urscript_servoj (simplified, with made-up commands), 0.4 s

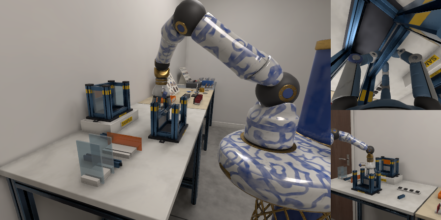R joints 14 50 -61 98 51 62 -62, 346 -395 98, 3 -1 -100, 87 -49 3, 27, tips 0 -20 146, 19 11 146, -20 10 146. Torso joints 595. Base. Camera 495 427 355, -20 -94 -28, -98 21 1
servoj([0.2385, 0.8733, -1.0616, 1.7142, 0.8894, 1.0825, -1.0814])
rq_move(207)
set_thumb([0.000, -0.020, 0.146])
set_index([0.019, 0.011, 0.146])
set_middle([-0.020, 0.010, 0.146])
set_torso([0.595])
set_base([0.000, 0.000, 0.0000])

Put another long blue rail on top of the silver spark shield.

servoj([0.2396, 0.8753, -1.0598, 1.7131, 0.8905, 1.0812, -1.0813])
rq_move(203)
set_thumb([0.000, -0.022, 0.146])
set_index([0.020, 0.011, 0.146])
set_middle([-0.021, 0.011, 0.146])
